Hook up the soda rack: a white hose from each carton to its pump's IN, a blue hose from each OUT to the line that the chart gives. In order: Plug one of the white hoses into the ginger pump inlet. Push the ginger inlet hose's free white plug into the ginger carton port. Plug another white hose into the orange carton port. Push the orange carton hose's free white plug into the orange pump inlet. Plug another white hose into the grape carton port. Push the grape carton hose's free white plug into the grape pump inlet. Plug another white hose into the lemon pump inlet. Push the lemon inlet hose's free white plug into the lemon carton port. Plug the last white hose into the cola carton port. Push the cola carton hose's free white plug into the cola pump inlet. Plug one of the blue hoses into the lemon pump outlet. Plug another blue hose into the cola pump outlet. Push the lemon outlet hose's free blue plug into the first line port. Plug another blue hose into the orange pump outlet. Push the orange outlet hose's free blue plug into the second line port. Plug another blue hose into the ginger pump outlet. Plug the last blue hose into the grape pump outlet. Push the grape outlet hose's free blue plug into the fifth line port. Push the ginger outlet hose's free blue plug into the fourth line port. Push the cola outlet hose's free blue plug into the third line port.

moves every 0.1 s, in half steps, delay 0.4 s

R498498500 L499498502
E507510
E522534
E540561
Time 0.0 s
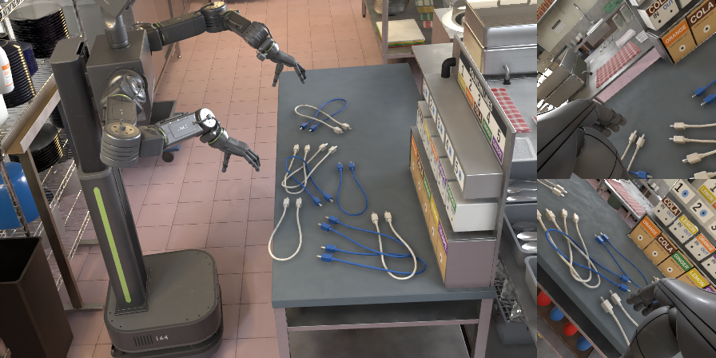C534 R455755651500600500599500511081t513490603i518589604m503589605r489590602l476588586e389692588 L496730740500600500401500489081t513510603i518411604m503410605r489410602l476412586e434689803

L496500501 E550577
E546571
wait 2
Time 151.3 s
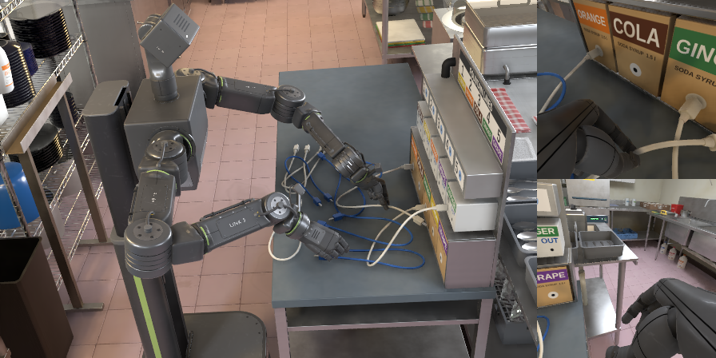C534 R519743536538582544576500435017t512518605i513560605m506537562r492534555l482533550e421698492 L562784628535584457457474414000t512466605i514457606m505464557r492466551l483467547e494722685

L496492504t501506500i499492500r500500502
Lt500503500i500497500l500500502
Lr500500502
Lt500496500i500503500
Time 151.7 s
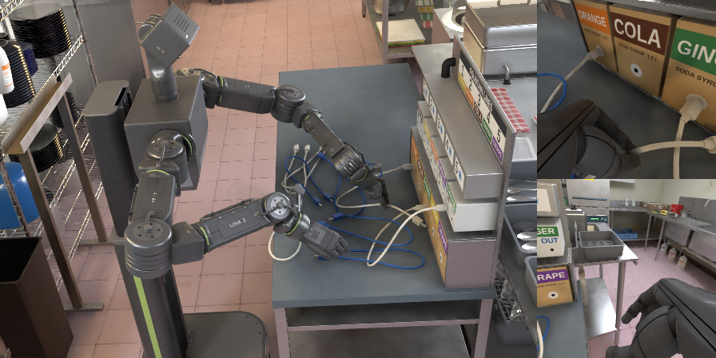C534 R519743536538582544576500435017t512518605i513560605m506537562r492534555l482533550e421698492 L562783628535584457457474414000t512468605i514454606m505464560r492466552l483467548e494722685

Lt500494500i500505500
Li500505500
Lt500495500i501506500
Lt500495500i501506500
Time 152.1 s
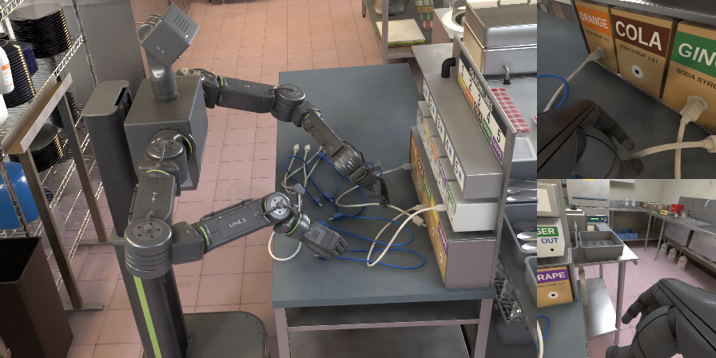C534 R519743536538582544576500435017t512518605i513560605m506537562r492534555l482533550e421698492 L562783628535584457457474414005t513474605i513448605m505464562r492466554l482467550e494721686

Lt500494500i501507499
Lt500492499i501508498
Lt500492498
Lt501488496i502512496m500500499r500500499l500500499
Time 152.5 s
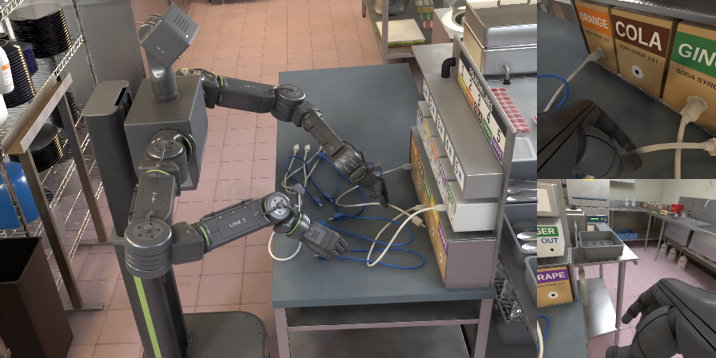C534 R519743536538582544576500435017t512518605i513560605m506537562r492534555l482533550e421698492 L562783628535584457457474414000t513469605i513453606m505464562r492466555l482467550e494721686

Lt501484494i503517494m500500497r500500497l500500498
Lt501483493i503517493
Lm500500497l501500498
Lt501483494m500500497r500500498l501500498
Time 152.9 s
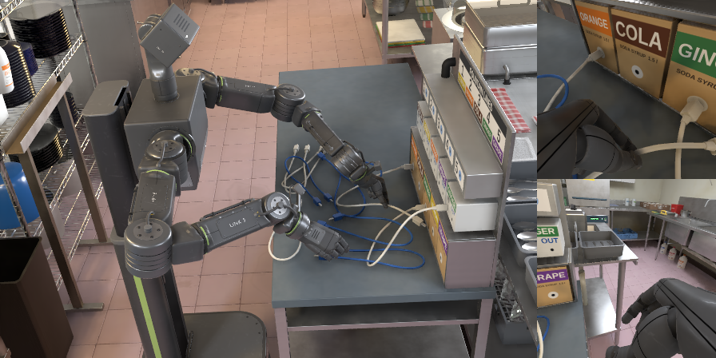C534 R519743536538582544576500435017t512518605i513560605m506537562r492534555l482533550e421698492 L562783628535584457457474414000t513468606i513454606m505464562r492466555l482467550e494721686

Lr500500498
L496496502m500500497r500500498l500500498
L491490505r500500498l500500498
L483480510m500500498r500500498
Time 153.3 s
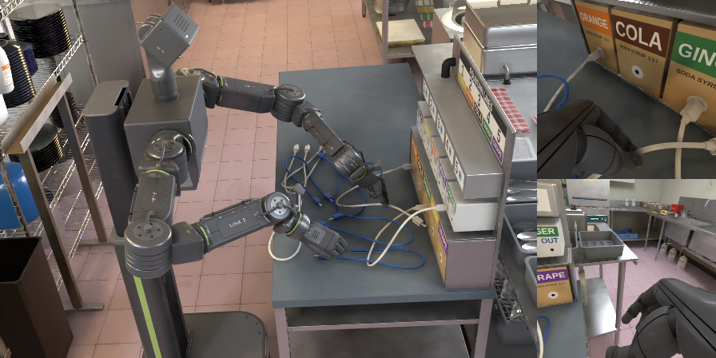C534 R519743536538582544576500435017t512518605i513560605m506537562r492534555l482533550e421698492 L562783628535584457457474414000t514468606i514455606m505464559r492466552l482467548e494721686

L474472521500502500500m500499498r500499498l500500498
L466468534502504498500
L461472549504506498500l500499499
L460480557504510498500m500499499r499499499l500499499e486482570
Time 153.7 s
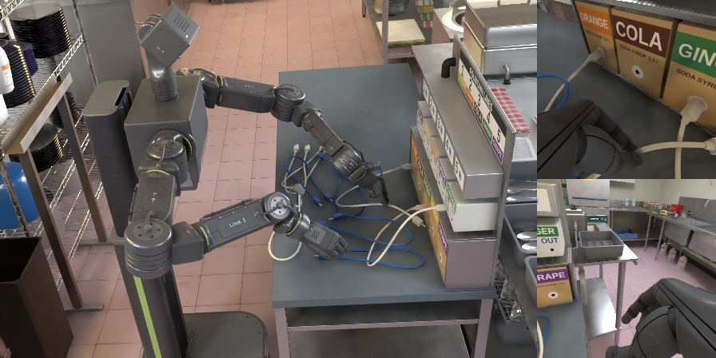C534 R519743536538582544576500435017t512518605i513560605m506537562r492534555l482533550e421698492 L561782628535584458457474414000t514468606i515455606m505464555r492467550l483467546e494721686

L461494567506512497500
L464504575506514497500l500499499
L464512575506516497500r500499499
L464516573506516497500
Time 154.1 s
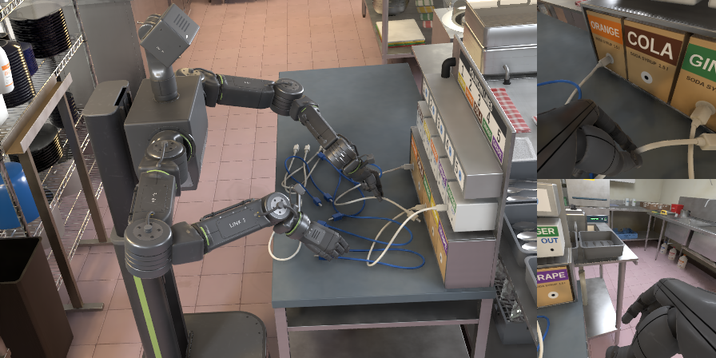C534 R519743536538582544576500435017t512518605i513560605m506537562r492534555l482533550e421698492 L557778633535584458455475414000t514467606i515455606m505463554r492466548l482467544e493719693

L465522566506514497500e467496560
L470530558506512497500r500499500
L477536547504510498500
L484542536
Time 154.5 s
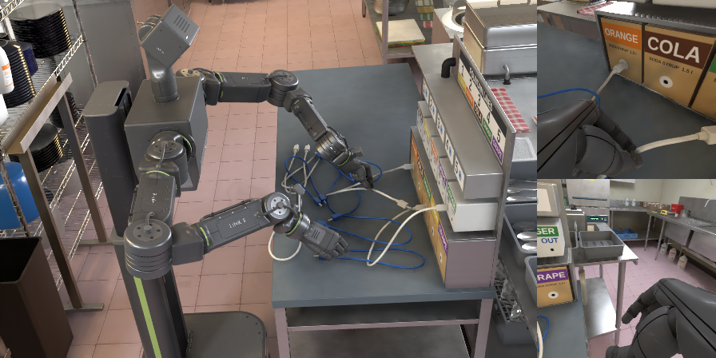C534 R519743536538582544576500435017t512518605i513560605m506537562r492534555l482533550e421698492 L551778643533584458449479417000t514467606i515455606m505462553r491465547l482465543e489718706

L491538525
L496530519
L497520510
hold
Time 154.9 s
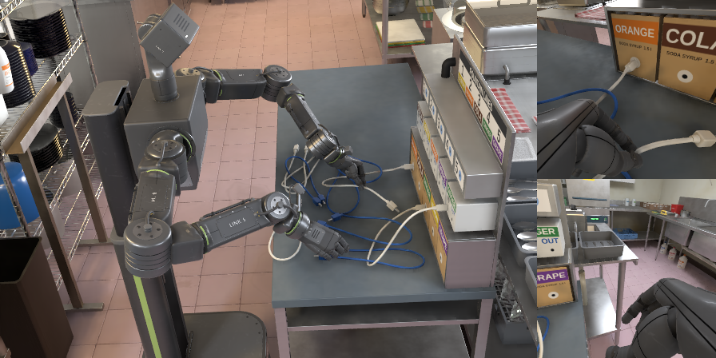C534 R519743536538582544576500435017t512518605i513560605m506537562r492534555l482533550e421698492 L547782653532585458443482420000t514467606i515455606m505462553r492464547l482465543e484718714

hold
hold
hold
hold
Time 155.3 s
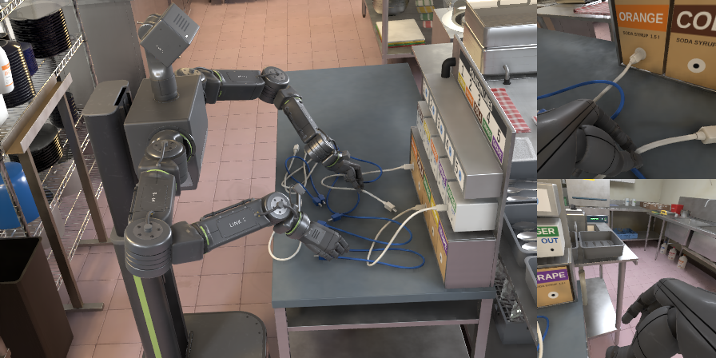C534 R519743536538582544576500435017t512518605i513560605m506537562r492534555l482533550e421698492 L546788656531585458442482421000t514467606i515455606m505462553r492464547l482465543e482720716

hold
hold
L500498500
hold
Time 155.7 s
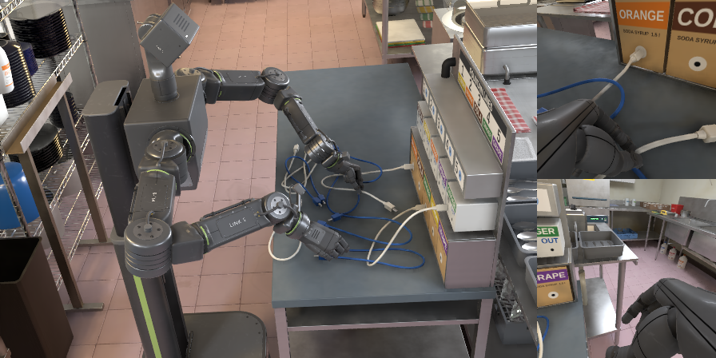C534 R519743536538582544576500435017t512518605i513560605m506537562r492534555l482533550e421698492 L546788656531585458442482421000t514467606i515455606m505462553r492464547l482465543e482720716

hold
hold
L498500502i502516494
Lt500490496i501510496m500501502r500500501l500500501
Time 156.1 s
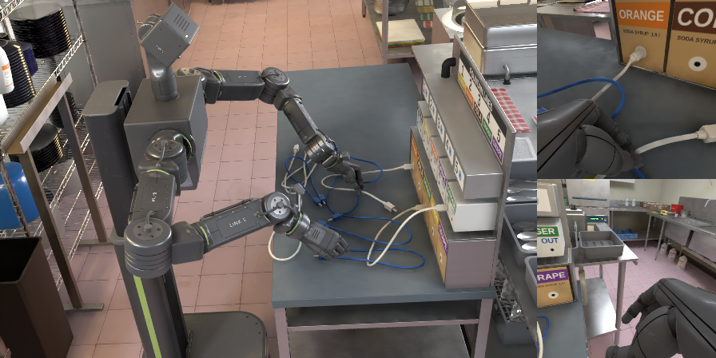C534 R519743536538582544576500435017t512518605i513560605m506537562r492534555l482533550e421698492 L546788656531585458442482421000t514467606i515455606m505462553r492464547l482465543e482720716

Lt499502498i499498499m500502506r500501502l501501505
Lt499509499i498487500m500501506r500502507l500501504
Lt499508499i498483501m500501506r500501504l500501505
Lt499507499i499487498m500500505
Lt500503500i500496499m500500502r500500502l501501502
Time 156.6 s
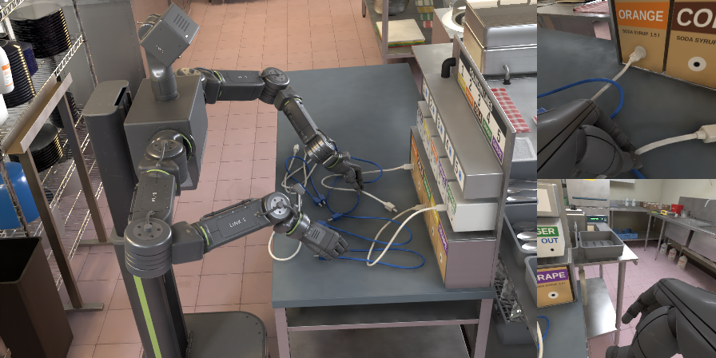C534 R519743536538582544576500435017t512518605i513560605m506537562r492534555l482533550e421698492 L546788656531585458442482421000t513468606i514456606m505462553r492464547l482465543e482720716

Lm500500501l500500501
L498496502500502498500t500501500i500500501l500500501
L495488507502504496500i500499500r500500501
L495478509501508492500t500502500
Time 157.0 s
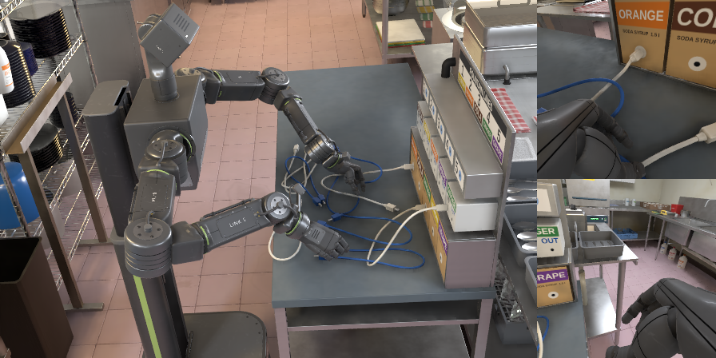C534 R519743536538582544576500435017t512518605i513560605m506537562r492534555l482533550e421698492 L546788656531585458442482421011t512477604i512443606m505464561r492465552l482467549e482720716

L506474501500514486500r500501501
L523474489500520480500i500499500e502490504
L541480471499524478500
L554486458501526476500t500501500i500499500
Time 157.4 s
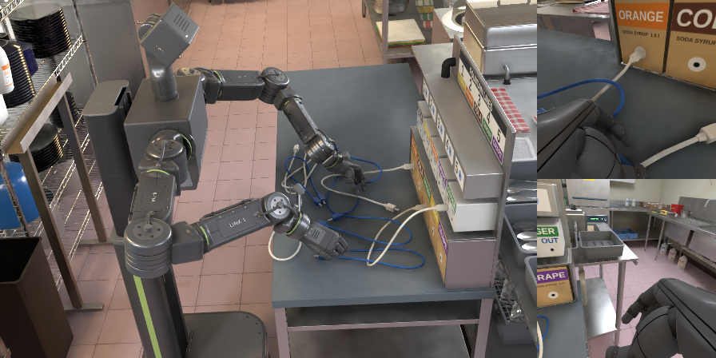C534 R519743536538582544576500435017t512518605i513560605m506537562r492534555l482533550e421698492 L546788656532585458441483421013t512479604i513442606m505464562r492465554l482467550e481720716

L557492453501524476500
L553494456499522478500
L542496465500518482500
L529496474498514486500
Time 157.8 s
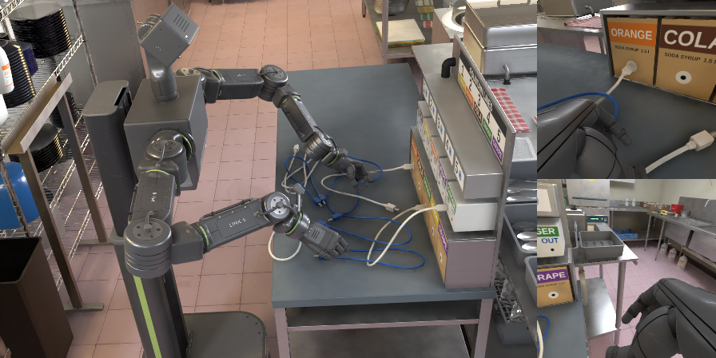C534 R519743536538582544576500435017t512518605i513560605m506537562r492534555l482533550e421698492 L549784655535582455433489427015t512480604i513441605m505464562r492466555l482467550e481719717

L516498484
L507498493
hold
hold
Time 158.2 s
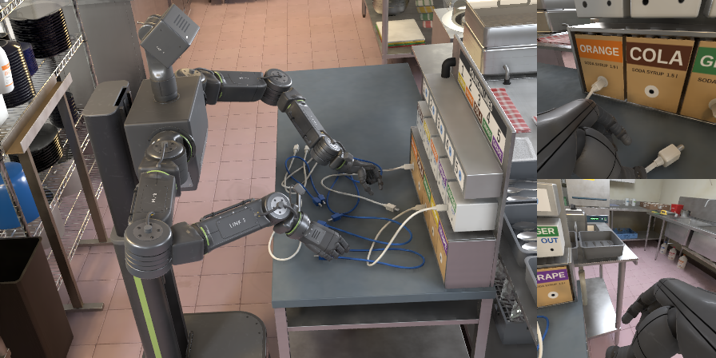C534 R519743536538582544576500435017t512518605i513560605m506537562r492534555l482533550e421698492 L558783648538578451423498436016t512481604i513441605m505464562r492466555l482467550e484721712

hold
L504504496500494500500
L507510491500488500500t501499500i500501500
L512516483500480500500e517514456
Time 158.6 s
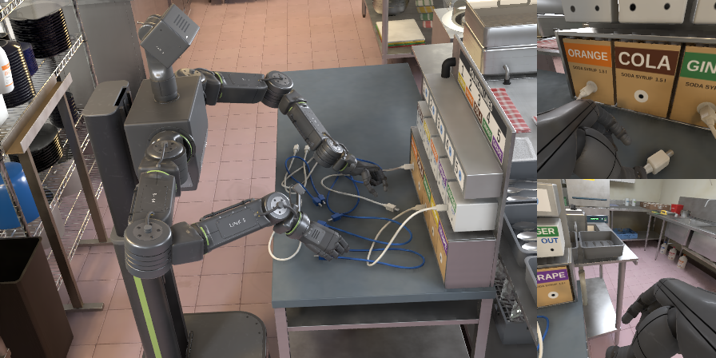C534 R519743536538582544576500435017t512518605i513560605m506537562r492534555l482533550e421698492 L560783646539577449421500439016t512481604i513441605m505464562r492466555l482467550e485722711

L515522476500474500500t500499500i499500500
L517526474500474500500t500495499i500504499
L517528474500476500500t500499500i500501500
L516526480500482498500
L512526484500486498500
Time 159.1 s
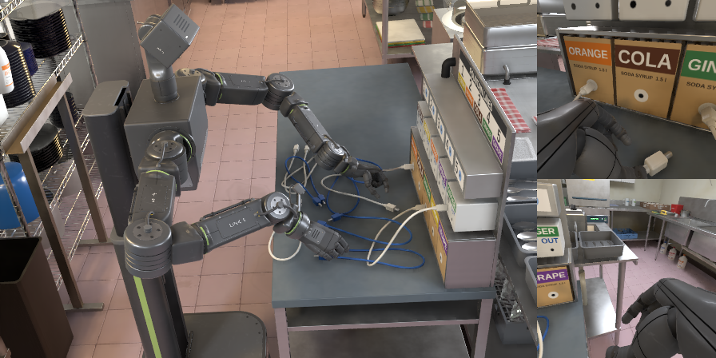C534 R519743536538582544576500435017t512518605i513560605m506537562r492534555l482533550e421698492 L562784644542577451424500435015t513480604i513441605m505464562r492466555l482467550e486723708

L509524493t500501500
L506520497
L502514500
hold
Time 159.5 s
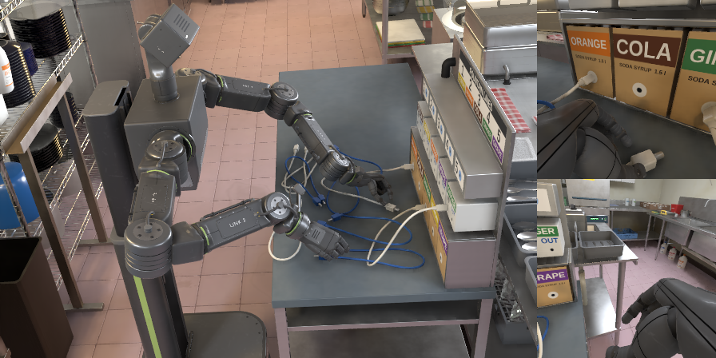C534 R519743536538582544576500435017t512518605i513560605m506537562r492534555l482533550e421698492 L565789640548577457433500426013t513478604i513442605m505464562r492466555l482467550e488727699

hold
hold
hold
Lt500496500i500505500
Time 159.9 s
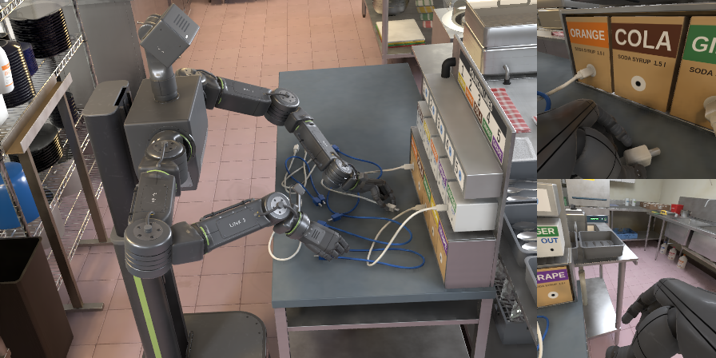C534 R519743536538582544576500435017t512518605i513560605m506537562r492534555l482533550e421698492 L566792639550576459436500423014t513479604i513442605m505464562r492466555l482467550e488729695

hold
Lt500496500i500505500
Lt500496500i501505500
Li501505500
Lt500499500i500502500
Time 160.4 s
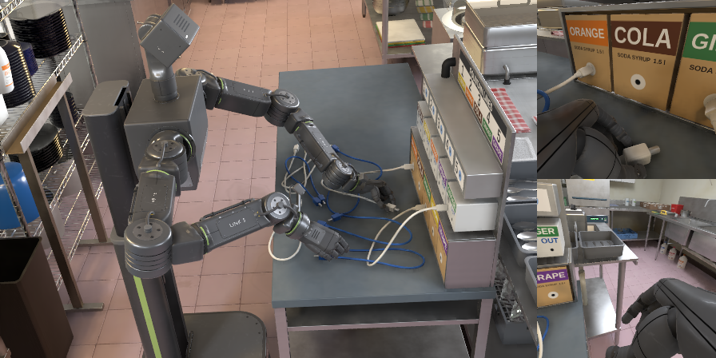C534 R519743536538582544576500435017t512518605i513560605m506537562r492534555l482533550e421698492 L566793639550576459436500423011t513477604i513444605m505464562r492466555l482467550e488730694

Lt501492498i501509497m500500499r500500499l500500499
Lt501484494i502516493m500500497r500500497l500500498
Lt502479492i503519491l501500498
Lm500500497l501499498
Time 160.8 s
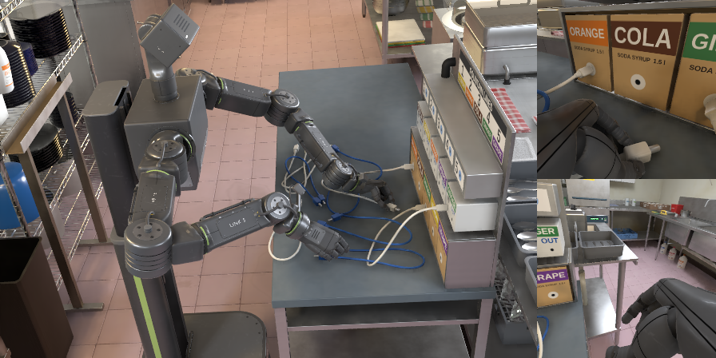C534 R519743536538582544576500435017t512518605i513560605m506537562r492534555l482533550e421698492 L566793639550576459436500423007t513475605i513448606m505464562r492466555l482467550e488730694

Li504519492m500500497r500500498l501499498
Lr500500498l500500498
Lm500500497r500500498l500500498
hold
Lm500500497r500500498l500500498
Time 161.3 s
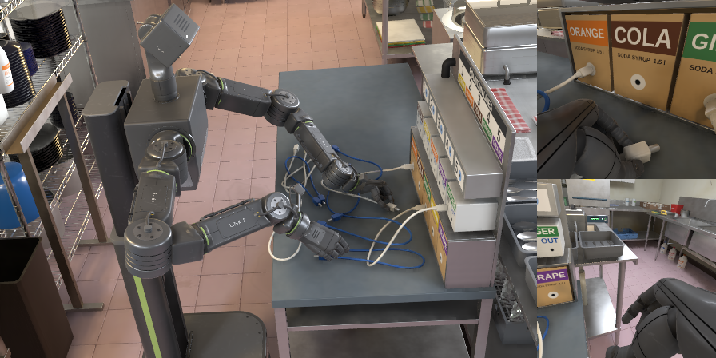C534 R519743536538582544576500435017t512518605i513560605m506537562r492534555l482533550e421698492 L566793639550576459436500423004t513474604i513450605m506464559r492466552l482466547e488730694

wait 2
L498482502m500499499r500499499l500499499
L496464502e507478509
L498446500494496503500
L500438496489492505500
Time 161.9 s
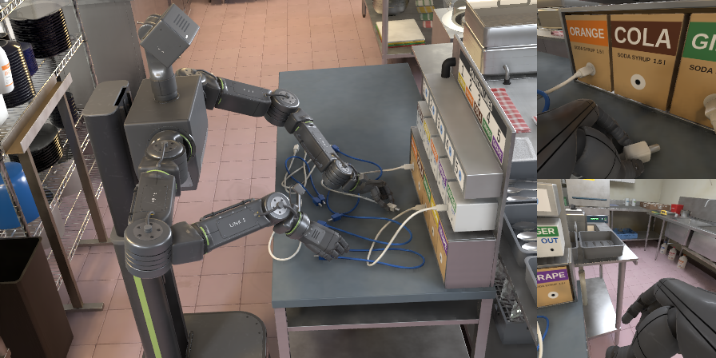C534 R519743536538582544576500435017t512518605i513560605m506537562r492534555l482533550e421698492 L566793639550576459436500423004t513473604i513450605m506464554r492467549l482466544e488730694

L503438492481486508500r500499499l500499499
L504442485475482511500
L506446483471478511500
L508448483467476512500
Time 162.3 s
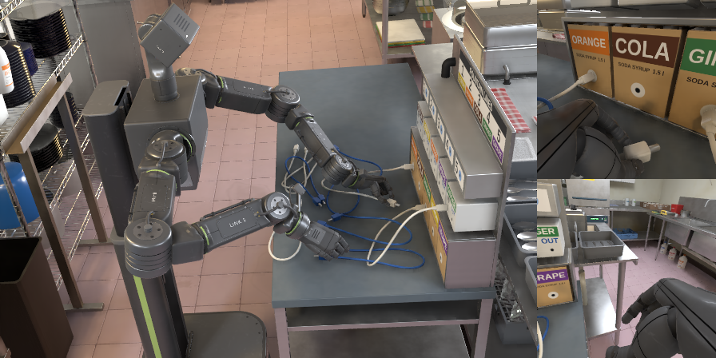C534 R519743536538582544576500435017t512518605i513560605m506537562r492534555l482533550e421697492 L566786639550576458437498422005t513473604i513450605m506463553r492466548l482465544e489726696

L508450481467476512500e511484489
L510450481467476512500
L508450481467474512500
L506450483467474512500
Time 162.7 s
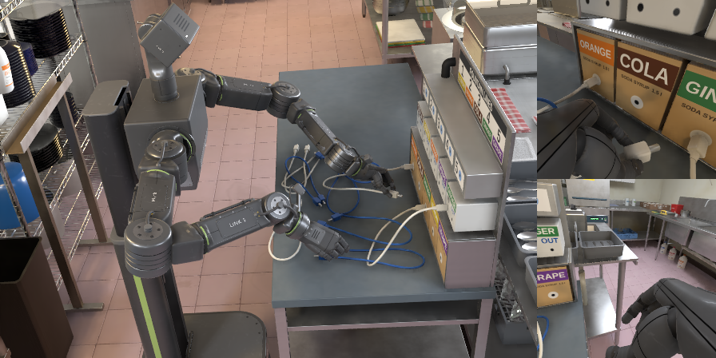C534 R519743536538582544576500435017t512518605i513560605m506537562r492534555l482533550e421697492 L567778637550573453445485418005t513473604i513450605m506463553r492465547l482464543e490724697

L506452483465474512500
L506452485465476512500
L509452487465476512500
L513448490465476512500
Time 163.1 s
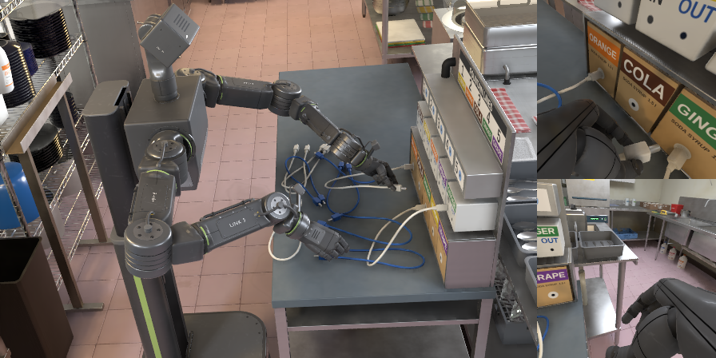C534 R519743536538582544576500435017t512518605i513560605m506537562r492534555l482533550e421698492 L569770633552567448459466415005t513473604i513449605m506463553r492465547l482464543e491722695

L519446494467474514500e510482485
L524444495467474514500
L528442497467476512500
L528444497469478512500t504480493r499499499
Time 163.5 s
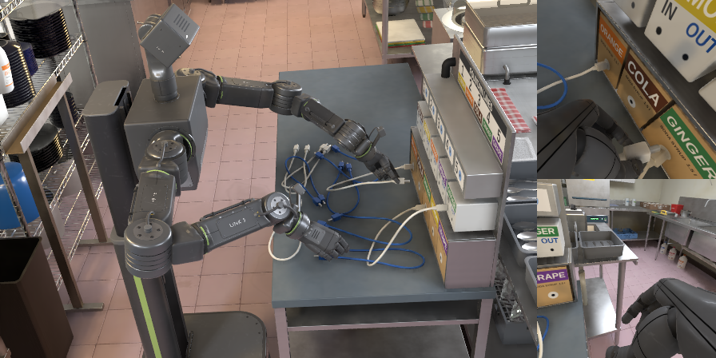C534 R519743536538582544576500435017t512518605i513560605m506537562r492534555l482533550e421698492 L571763630555561443473448419005t512473604i513449605m506463553r492465547l482464543e492721694

L530450501473480509500
L530458503477482509500
L530470503484488504500
L530482503
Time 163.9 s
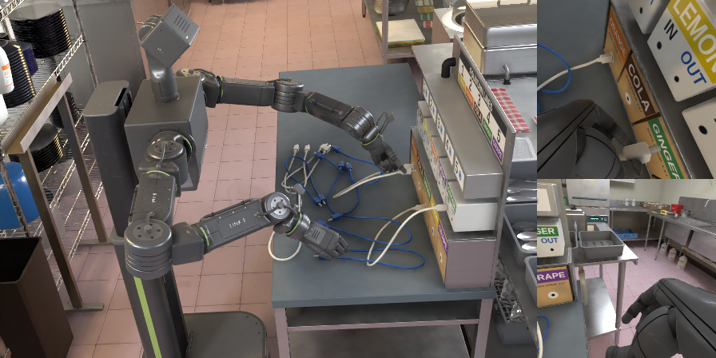C534 R519743536538582544576500435017t512518605i513560605m506537562r492534555l482533550e421698492 L575754629559554440488433427005t512473604i513449605m506463553r492465547l482464543e494718691

L521492504
hold
L502498504
hold
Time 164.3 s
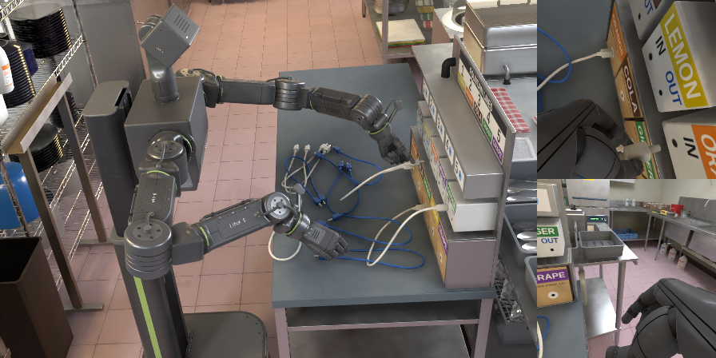C534 R519743536538582544576500435017t512518605i513560605m506537562r492534555l482533550e421698492 L580747629562550440497424435005t513473604i513449605m506463553r491464547l482464543e495715688

hold
hold
hold
hold
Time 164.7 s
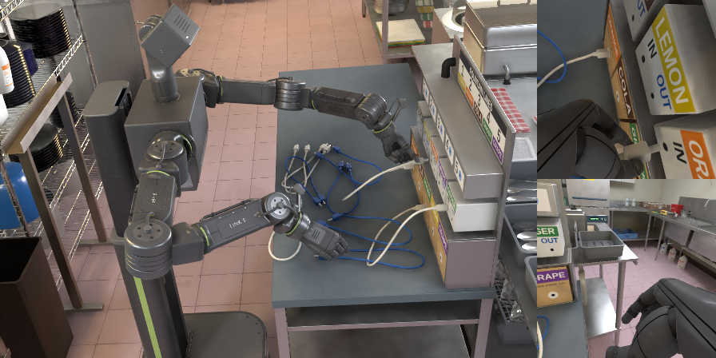C534 R519743536538582544576500435017t512518605i513560605m506537562r492534555l482533550e421698492 L583747629563549440498424435005t513473604i513449605m506463553r491464547l482464543e496715686

hold
hold
hold
hold
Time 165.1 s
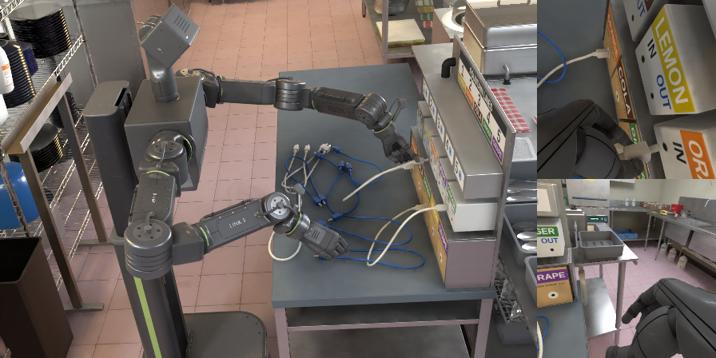C534 R519743536538582544576500435017t512518605i513560605m506537562r492534555l482533550e421698492 L583747629563549440498424435005t513473604i513449605m506463553r491464547l482464543e496715686

hold
L498498500498500502500
L502498500499500506500
L504496498499500508500t504480492i503519492
L506496497501502508500
L506496497501502506500
L506498499
L504500502
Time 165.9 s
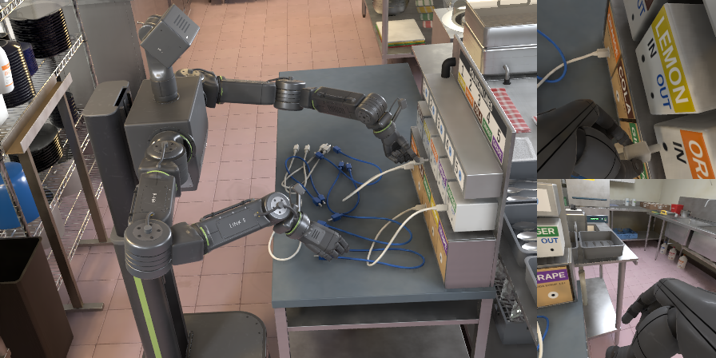C534 R519743536538582544576500435017t512518605i513560605m506537562r492534555l482533550e421698492 L583747629562550439498424436005t513473604i513449605m506463553r491464547l482464543e496715685

L504500504
L504498504
L504498502
L504498502
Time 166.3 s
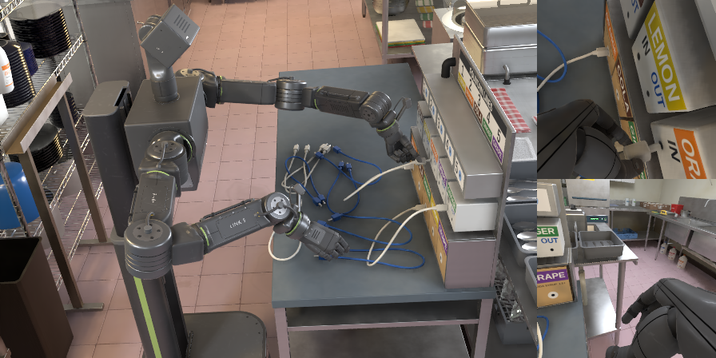C534 R519743536538582544576500435017t512518605i513560605m506537562r492534555l482533550e421698492 L584747628560552439501424435004t513473604i513449605m506463553r491464547l482464543e497713682

L504498502
L506498501
L506500501
L506500501
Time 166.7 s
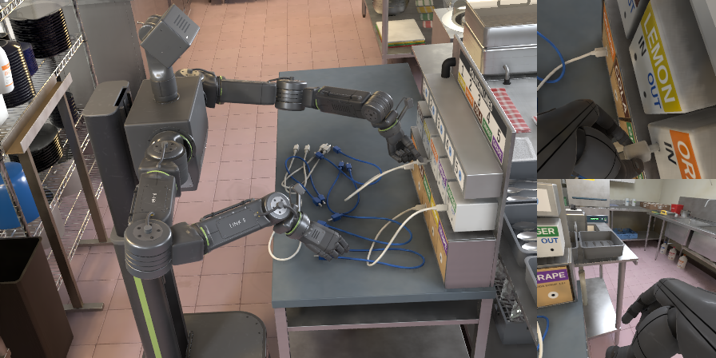C534 R519743536538582544576500435017t512518605i513560605m506537562r492534555l482533550e421698492 L585747628559552439501424435004t513473604i513449605m506463553r491464547l482464543e497713681

L498498502
L496498502
hold
hold
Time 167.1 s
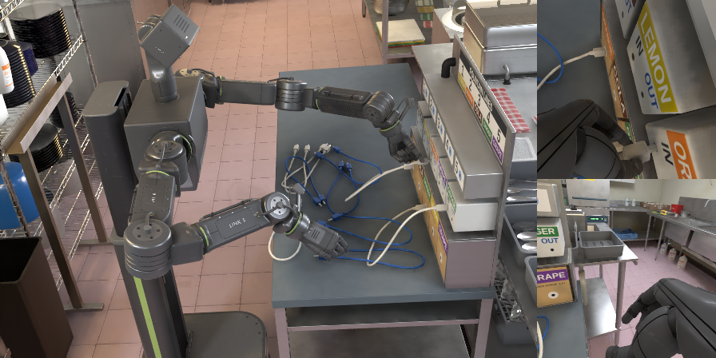C534 R519743536538582544576500435017t512518605i513560605m506537562r492534555l482533550e421698492 L586747628559552439501424435004t513473604i513449605m506463553r491464547l482464543e497712680

hold
hold
Lt503477490i505525488
L502498502t504472487i506529485
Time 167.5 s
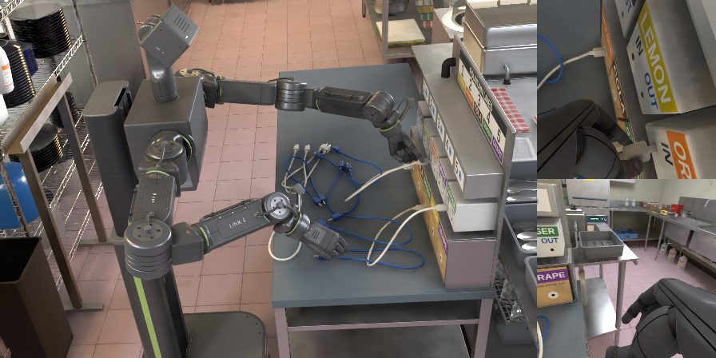C534 R519743536538582544576500435017t512518605i513560605m506537562r492534555l482533550e421698492 L586747628560552439501424435004t513473604i513449605m506463553r491464547l482464543e497712680

L504498502t503471486i506530484
L504498502t504471486
L506498501
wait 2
L504498500
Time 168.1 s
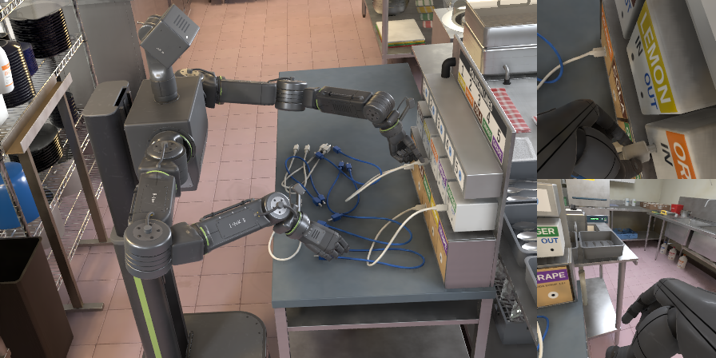C534 R519743536538582544576500435017t512518605i513560605m506537562r492534555l482533550e421698492 L586747628560552439501424435004t512472604i513449605m506463553r491464547l482464543e497712679

hold
L504498500
L504498500
L506498499
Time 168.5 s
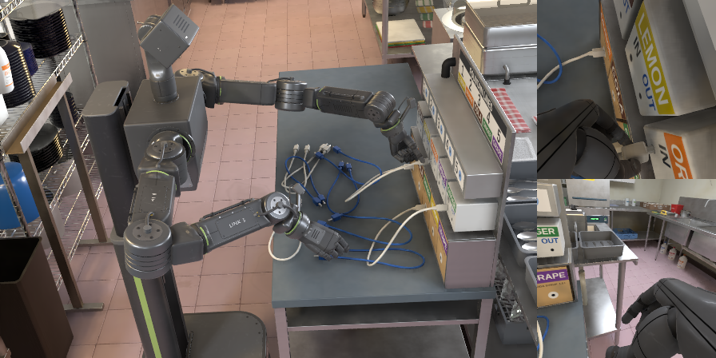C534 R519743536538582544576500435017t512518605i513560605m506537562r492534555l482533550e421698492 L587747628560552439501424435003t510472604i513449605m506463553r491464547l482464543e497712679

hold
hold
L504500502
L506500501
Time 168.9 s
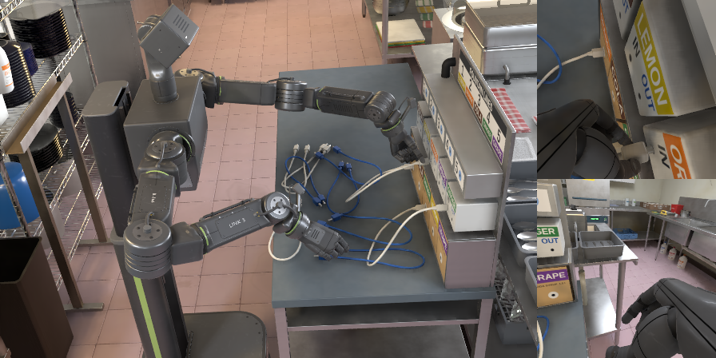C534 R519743536538582544576500435017t512518605i513560605m506537562r492534555l482533550e421698492 L587747628560553439501424435003t510472603i513449605m506463553r491464547l482464543e497712678

hold
hold
hold
Lt507471485i507531482
Lt507470485i507532482
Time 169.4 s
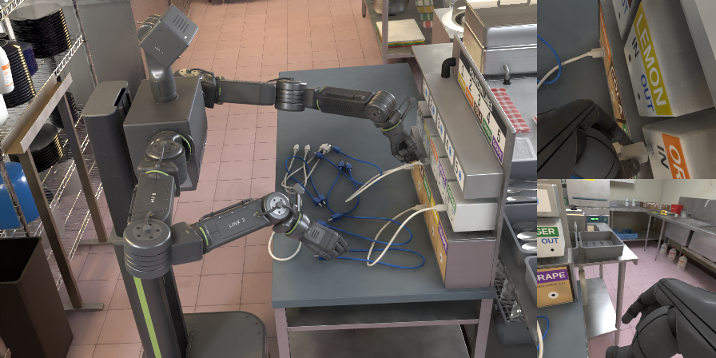C534 R519743536538582544576500435017t512518605i513560605m506537562r492534555l482533550e421698492 L587747628560553439501424435003t510472603i513449605m506463553r491464547l482464543e497712678

L508498499
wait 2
L506500501
L506500501
hold
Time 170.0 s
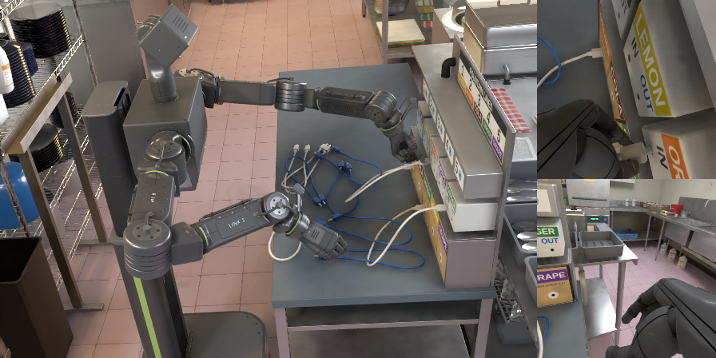C534 R519743536538582544576500435017t512518605i513560605m506537562r492534555l482533550e422698492 L587747629559553439501424435003t509471603i513449605m506463553r491464547l482464543e497712677

L508500501
hold
hold
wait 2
L508500501
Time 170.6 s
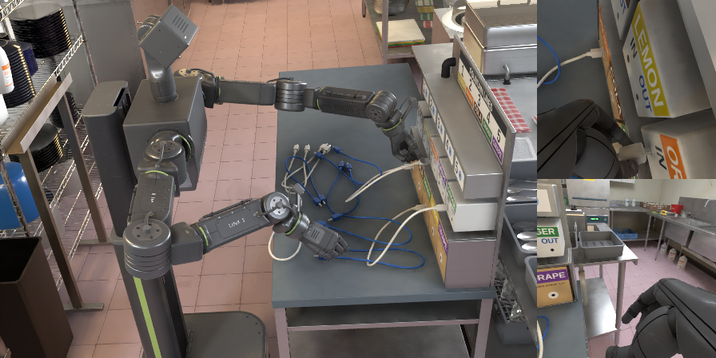C534 R519743536538582544576500435017t512518605i513560605m506537562r492534555l482533550e422698492 L588747629559553439501424435003t508471603i513449605m506463553r491464547l482464543e497711677

hold
hold
hold
hold
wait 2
